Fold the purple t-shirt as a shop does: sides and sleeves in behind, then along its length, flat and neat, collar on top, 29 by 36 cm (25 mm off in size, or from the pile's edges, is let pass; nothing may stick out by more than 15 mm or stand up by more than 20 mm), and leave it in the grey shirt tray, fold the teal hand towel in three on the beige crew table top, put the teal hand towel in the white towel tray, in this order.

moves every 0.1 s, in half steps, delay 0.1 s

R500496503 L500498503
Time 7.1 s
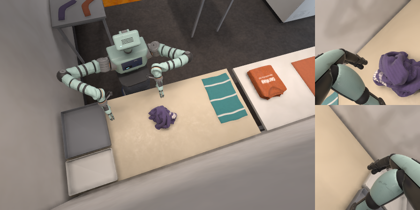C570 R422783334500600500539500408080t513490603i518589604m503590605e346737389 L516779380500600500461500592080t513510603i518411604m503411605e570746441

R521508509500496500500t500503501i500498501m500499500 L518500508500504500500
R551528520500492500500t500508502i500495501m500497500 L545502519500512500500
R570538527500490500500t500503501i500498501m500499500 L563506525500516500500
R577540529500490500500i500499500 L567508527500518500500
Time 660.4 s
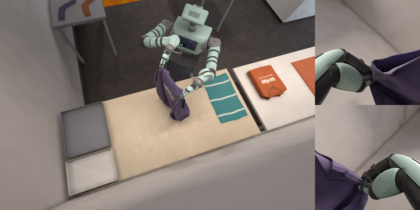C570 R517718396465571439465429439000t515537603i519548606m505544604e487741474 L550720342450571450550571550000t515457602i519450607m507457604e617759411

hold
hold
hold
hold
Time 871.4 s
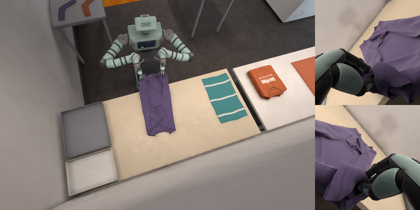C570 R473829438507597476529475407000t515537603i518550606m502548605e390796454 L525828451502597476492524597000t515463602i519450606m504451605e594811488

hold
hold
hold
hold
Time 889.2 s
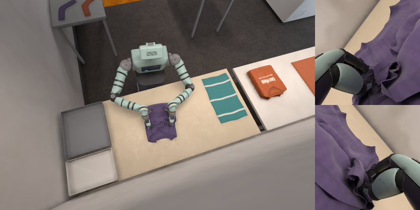C570 R494852324504599488529487405000t515537603i518550606m502548606e417813382 L545852332501599488491512599000t515463602i519449606m504452605e592827415

L500498500
R500500494 L500500494
R501500486 L502500487
R503500479497500500500 L503500482497500500500
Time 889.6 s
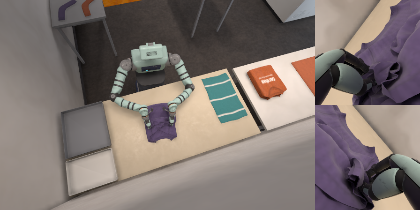C570 R494852323504599488529487405000t515537603i518550606m502548606e417813382 L545852331501599488491512599000t515463602i519449606m504452605e591827414

R505500478 L505500478
R503500479 L505500478
R503500479497500500500 L503500479497500500500
R505500478 L504500480
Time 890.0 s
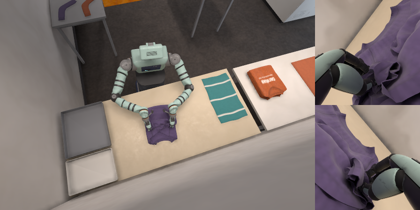C570 R495852318504599486529486405000t515537603i518550606m502548606e420813381 L546852326501599486491514599000t515463602i519449606m504452605e589826413

R505500478 L504500480
R503500479497500500500 L503500479497500500500
R502500477 L505500478
R502500477 L506500479
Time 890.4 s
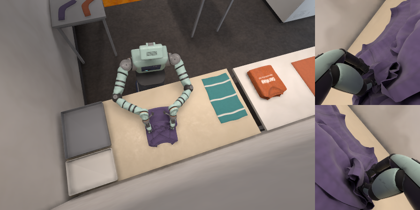C570 R496852313504599485529484406000t515537603i518550606m502548606e423813380 L547852321501599484491516598000t515463602i519449606m504452605e587825411

R503500479497500500500 L504502480499500498500
R505500478 L503500479497500500500
R505500478 L503500479497500500500
R503500479499500498500 L505502478
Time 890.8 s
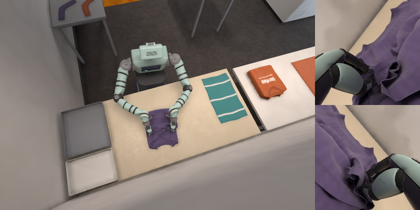C570 R497852308505599484529483406000t515537603i518550606m502548606e426813380 L548852316501599483491517598000t516463602i519449606m504452605e585823409

R503500479496500498500 L506500479497500500500
R502500477 L504500480
R503502479 L503502479
R505500478 L503502479497498500500
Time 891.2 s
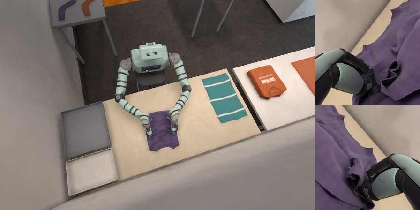C570 R498852302505598483529482406000t515537603i518550606m502548606e430813379 L549852311501598482491518598000t516463602i519449606m504452605e582822407

R502500477497502500500 L504500480
R503502479 L504500480499500498500
R503502479497500500500 L503502479499500498500
R503500479 L505502478497500500500
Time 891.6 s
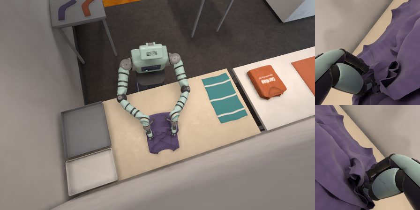C570 R498852298506598481529480406000t515537603i518550606m502548606e434812379 L549852306502598481491519598000t516463602i519449606m504452605e578820405

R503500479497500500500 L504500480497500500500
R503502485 L504500486
hold
hold
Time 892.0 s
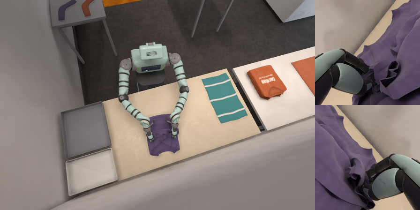C570 R499852295506598480529479407000t515537603i518550606m502548606e437812378 L550852303502598480491520598000t516463602i519449606m504452605e576818404

hold
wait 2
R498490501 L501492504
R498480504503500500500 L500480506
R497476508 L499474508503500500500
